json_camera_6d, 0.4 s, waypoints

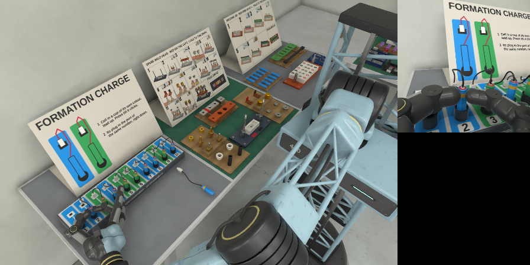R -336 241 944, -51 -61 61, 86 -35 36, 5, tips 0 -16 158, 30 103 173, 0 12 160, -30 95 176. Base. Camera 915, 1 -71 -70
{"arm": {"position": [-0.336, 0.241, 0.944], "rotation": [0.007, -0.709, -0.705, 0.861, -0.354, 0.365], "gripper": 0.005, "thumb": [0.000, -0.016, 0.158], "index": [0.030, 0.103, 0.173], "middle": [0.000, 0.012, 0.160], "ring": [-0.030, 0.095, 0.176]}, "base": [0.000, 0.000, 0.000]}

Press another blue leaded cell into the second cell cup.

{"arm": {"position": [-0.337, 0.244, 0.948], "rotation": [0.007, -0.709, -0.706, 0.861, -0.354, 0.364], "gripper": 0.000, "thumb": [0.000, -0.004, 0.151], "index": [0.030, 0.100, 0.174], "middle": [0.000, -0.009, 0.147], "ring": [-0.030, 0.095, 0.177]}, "base": [0.000, 0.000, 0.000]}
